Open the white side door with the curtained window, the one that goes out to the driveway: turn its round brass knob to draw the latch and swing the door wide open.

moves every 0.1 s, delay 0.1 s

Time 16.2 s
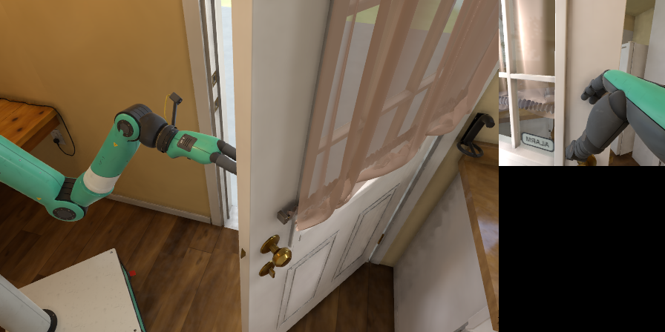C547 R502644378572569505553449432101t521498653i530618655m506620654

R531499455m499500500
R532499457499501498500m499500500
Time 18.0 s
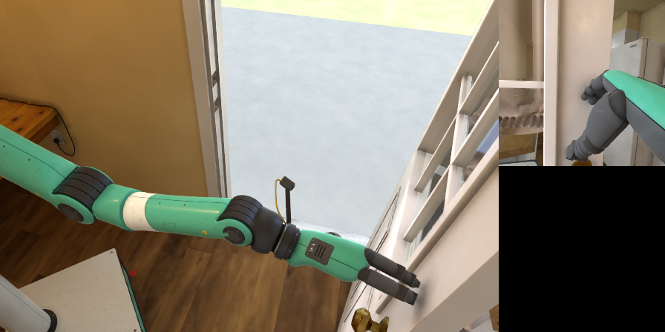C547 R565644319576565504551444435100t521498653i530618655m505618654

R505498498
R502499500
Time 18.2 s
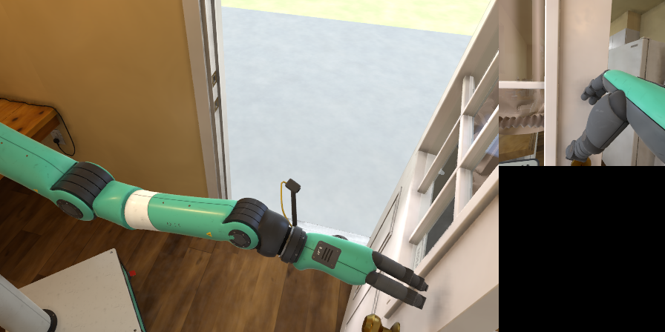C547 R566643318576565504551444435100t521498653i530618655m505618654

R501500501
hold
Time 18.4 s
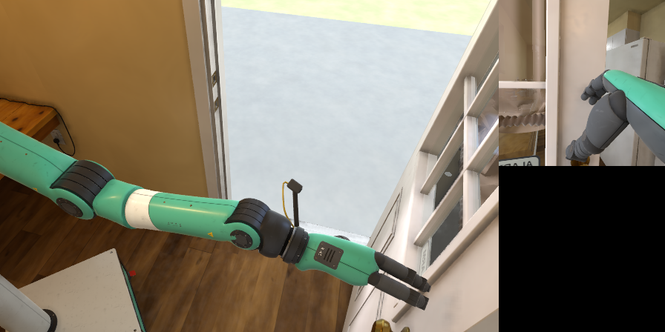C547 R567643318576565504551444435100t521498653i530618655m505618654

hold
hold
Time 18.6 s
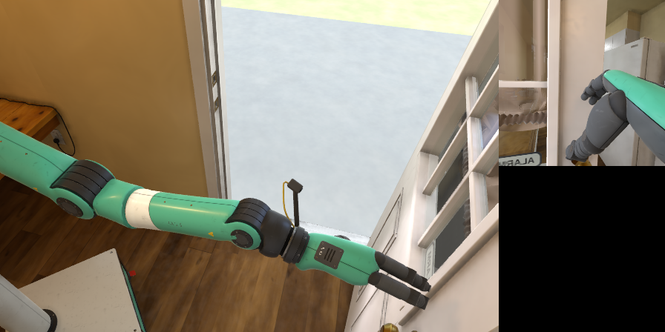C547 R567643318576565504551444435100t521498653i530618655m505618654

hold
R499500500
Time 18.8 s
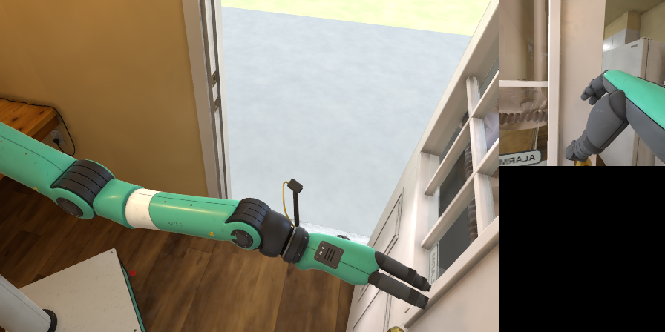C547 R567643318576565504551444435100t521498653i530618655m505618654

R495500502
R488500504
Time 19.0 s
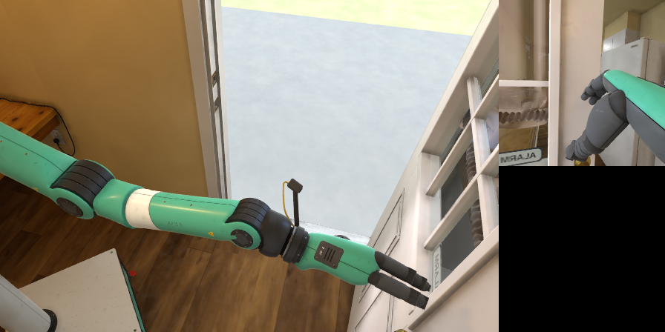C547 R566643318576565504551444435100t521498653i530618655m505618654

R478500507
R470500510
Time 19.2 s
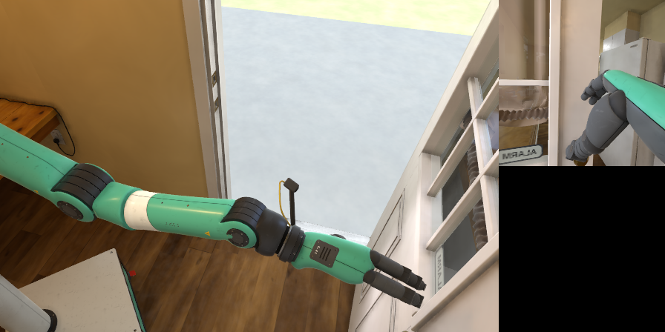C547 R563643319576565503551444435100t521498653i530618655m505618654

R465500512
R464500513
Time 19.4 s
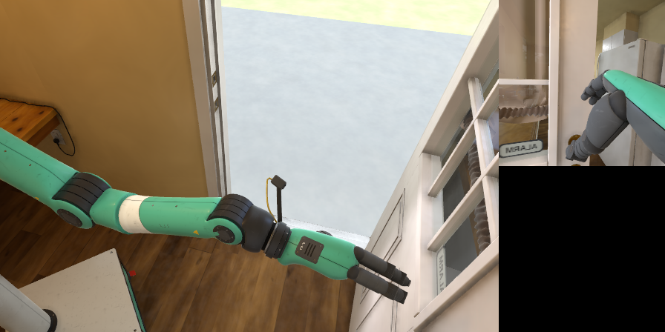C547 R555643321576565503551444435100t521498653i530618655m505618654

R463500513
R464500512
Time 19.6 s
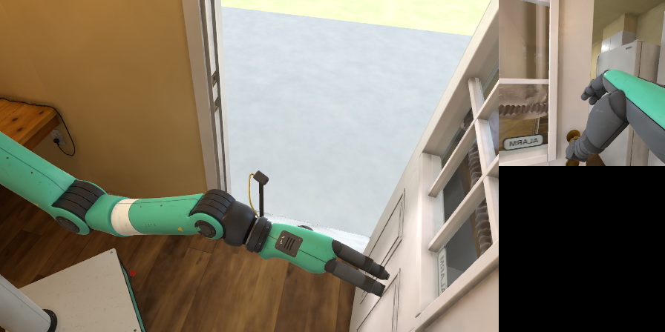C547 R547643324576565503551443435100t521498653i530618655m505618654

R467500511
R472500509
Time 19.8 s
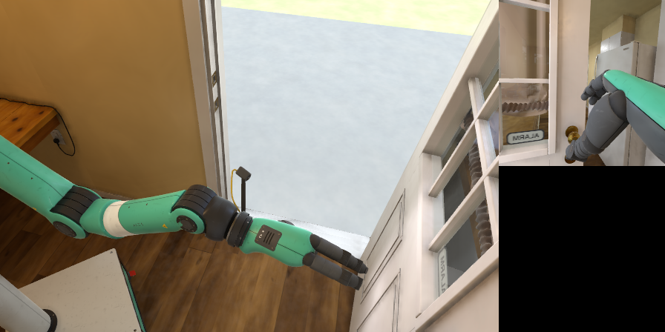C547 R539643326576564503551443435100t521498653i530618655m505618654

R481500507
R489500504
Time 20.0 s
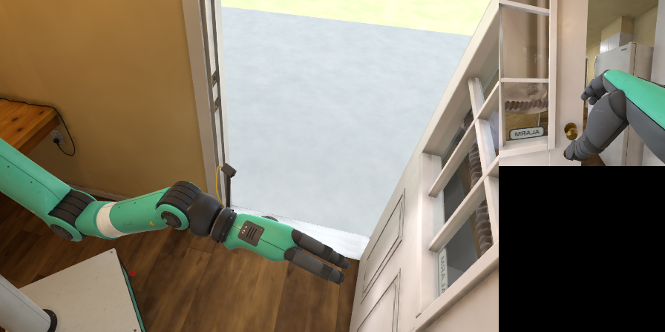C547 R533643328576565503551443435100t521498653i530618655m505618654

R495500502
hold
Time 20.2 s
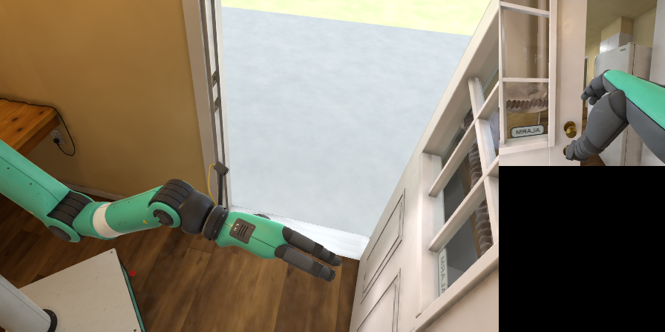C547 R531643329576565503551443435100t521498653i530618655m505618654

hold
hold
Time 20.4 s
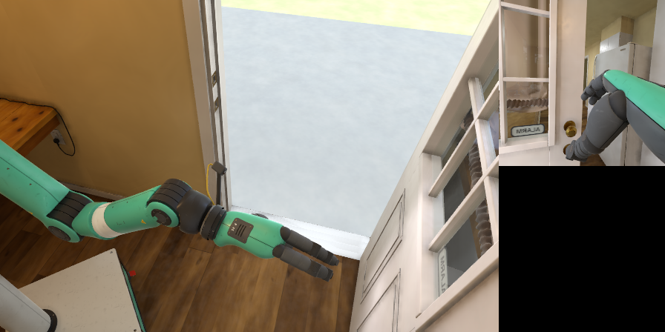C547 R531643329576565503551444435100t521498653i530618655m505618654

hold
hold
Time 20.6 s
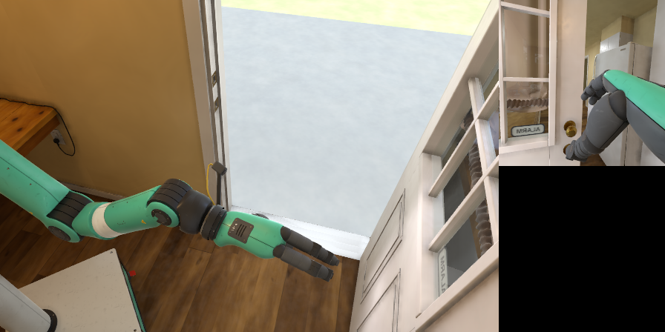C547 R531643329576565504551444435100t521498653i530618655m505618654

hold
hold
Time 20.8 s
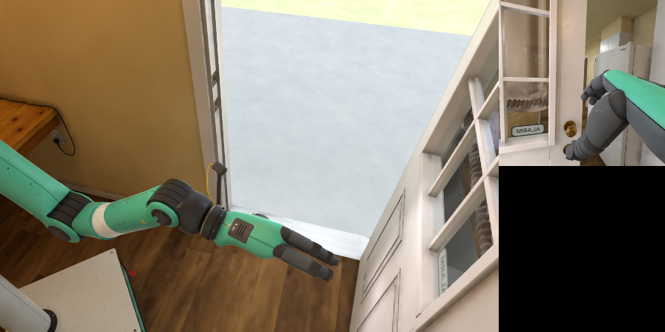C547 R531643329576565504551444435100t521498653i530618655m505618654

hold
hold
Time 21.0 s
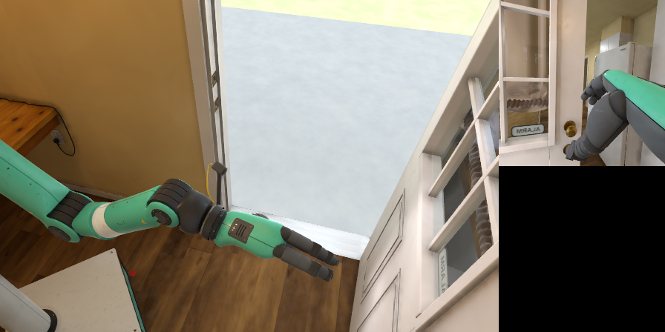C547 R531643329576565504551444435100t521498653i530618655m505618654

done
